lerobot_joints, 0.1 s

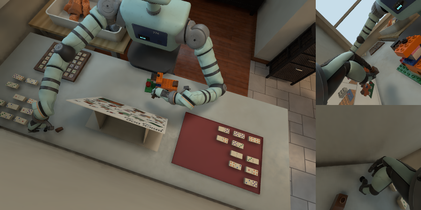R joints 84 45 -61 42 65 -80 100, 756 -387 758, 6 0 -100, 60 -80 3, 14, tips 15 21 91, 14 59 92, 5 36 62. L joints 40 49 -9 120 134 -91 -10, 422 119 869, -10 -42 -90, 1 91 -42, 4, tips 13 -28 104, 14 -50 105, 6 -38 53. Torso joints 126. Base. Camera 777 199 1597, -39 -6 -92, -30 95 6
{"right_j1.pos": 83.8, "right_j2.pos": 45.3, "right_j3.pos": -61.4, "right_j4.pos": 42.1, "right_j5.pos": 65.4, "right_j6.pos": -79.8, "right_j7.pos": 100.3, "right_grip.pos": 18, "right_thumb_x.pos": 14.6, "right_thumb_y.pos": 20.6, "right_thumb_z.pos": 90.7, "right_index_x.pos": 14.3, "right_index_y.pos": 58.5, "right_index_z.pos": 91.7, "right_middle_x.pos": 5.0, "right_middle_y.pos": 36.5, "right_middle_z.pos": 62.2, "left_j1.pos": 40.3, "left_j2.pos": 48.7, "left_j3.pos": -8.9, "left_j4.pos": 120.0, "left_j5.pos": 133.8, "left_j6.pos": -91.4, "left_j7.pos": -10.0, "left_grip.pos": 4, "left_thumb_x.pos": 13.4, "left_thumb_y.pos": -28.0, "left_thumb_z.pos": 103.9, "left_index_x.pos": 14.2, "left_index_y.pos": -50.5, "left_index_z.pos": 105.1, "left_middle_x.pos": 5.6, "left_middle_y.pos": -38.0, "left_middle_z.pos": 52.9, "t1.pos": 126.4, "forward.pos": 0.0, "left.pos": 0.0, "turn_left.pos": 0.0}

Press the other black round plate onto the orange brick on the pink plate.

{"right_j1.pos": 83.1, "right_j2.pos": 45.4, "right_j3.pos": -61.5, "right_j4.pos": 42.7, "right_j5.pos": 64.9, "right_j6.pos": -79.3, "right_j7.pos": 100.8, "right_grip.pos": 18, "right_thumb_x.pos": 14.6, "right_thumb_y.pos": 20.5, "right_thumb_z.pos": 90.7, "right_index_x.pos": 14.3, "right_index_y.pos": 58.6, "right_index_z.pos": 91.7, "right_middle_x.pos": 5.0, "right_middle_y.pos": 36.4, "right_middle_z.pos": 62.2, "left_j1.pos": 40.3, "left_j2.pos": 48.7, "left_j3.pos": -8.9, "left_j4.pos": 120.0, "left_j5.pos": 133.8, "left_j6.pos": -91.4, "left_j7.pos": -10.0, "left_grip.pos": 0, "left_thumb_x.pos": 15.7, "left_thumb_y.pos": -43.1, "left_thumb_z.pos": 98.3, "left_index_x.pos": 16.0, "left_index_y.pos": -35.7, "left_index_z.pos": 99.1, "left_middle_x.pos": 5.5, "left_middle_y.pos": -38.1, "left_middle_z.pos": 52.9, "t1.pos": 126.4, "forward.pos": 0.0, "left.pos": 0.0, "turn_left.pos": 0.0}
